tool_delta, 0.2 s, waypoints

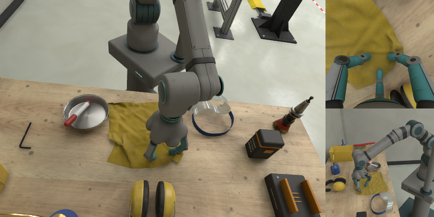R 90 635 335, 1 100 -2, 34 -2 -94, 54, tips 0 -39 178, 31 18 179, -31 18 179. Camera 654, 12 78 62, 99 -15 0

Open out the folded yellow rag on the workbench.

R501502502500500500511t500494501i505502500m496502500
